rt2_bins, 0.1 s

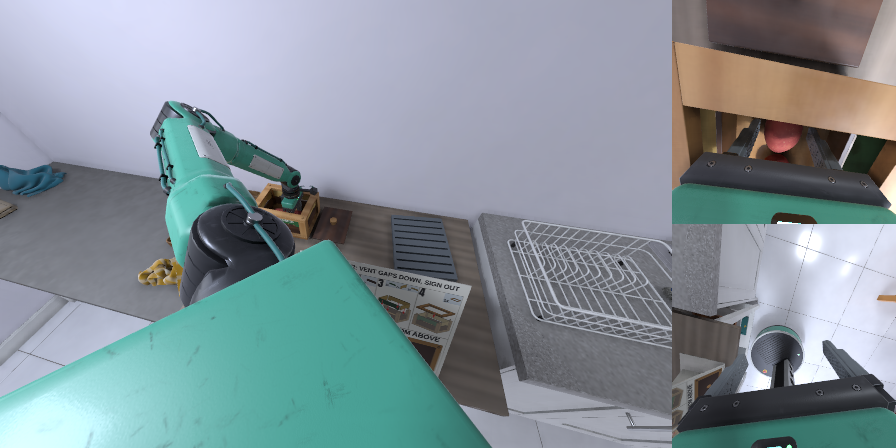R 429 -330 293, 0 0 -100, -34 -94 0, 110. L 308 742 40, 0 0 -100, -73 -69 0, 68. Base. Head 58 48. Camera 95 68 748, 35 57 -75, 85 -53 0

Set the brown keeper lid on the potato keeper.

0 128 128 128 128 128 128 0 128 128 136 128 128 128 96 128 128 128 128 128
